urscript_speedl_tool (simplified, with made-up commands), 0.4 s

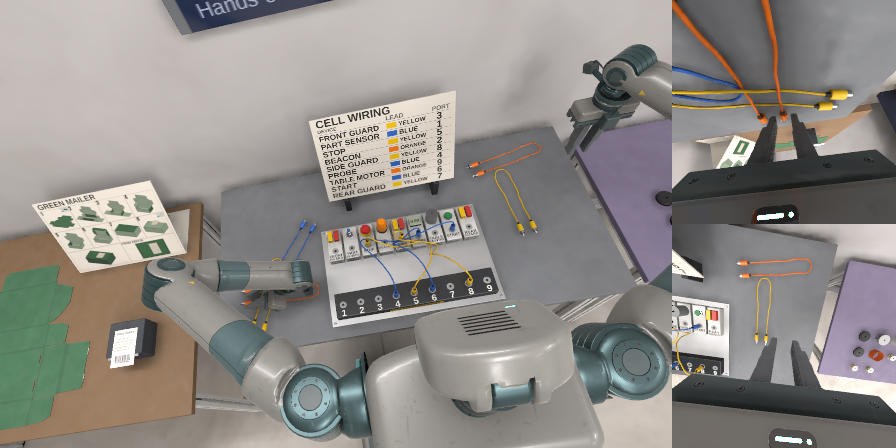R 510 885 643, 0 100 0, 99 0 13, 27. L -447 1134 342, -76 64 -6, 8 0 -100, 27. Base. Camera 1163, -13 88 46, 99 15 0

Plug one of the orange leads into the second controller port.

right: speedl(in_tool([0.000, 0.001, 0.000, 0.00, 0.00, 0.00]), a=5)
right: rq_move(202)
left: speedl(in_tool([0.006, -0.001, 0.029, 0.00, 0.00, 0.00]), a=5)
left: rq_move(202)
set_base([0.000, 0.000, 0.000])
